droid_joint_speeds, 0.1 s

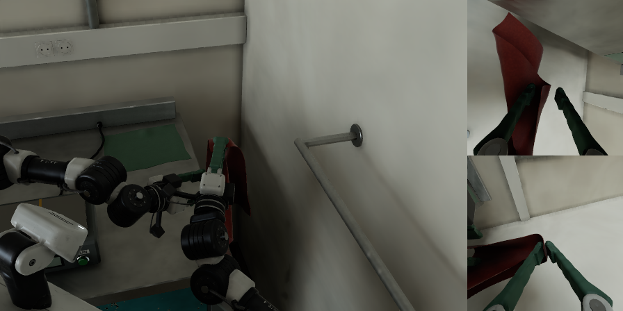R joints 96 17 -74 113 45 -49 -61, 714 30 1186, 89 39 24, -20 -14 97, 2. L joints 119 32 -85 116 -41 -66 119, 740 82 1036, 93 -22 -30, 25 97 8, 45. Torso joints 328. Camera -129 -471 1878, 70 39 -59, 49 -87 2

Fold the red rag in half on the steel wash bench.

[0.00, 0.00, 0.00, 0.00, 0.00, 0.00, 0.00, 1.00, 0.00, 0.00, 0.00, 0.00, 0.00, 0.00, 0.00, 0.64, 0.000]
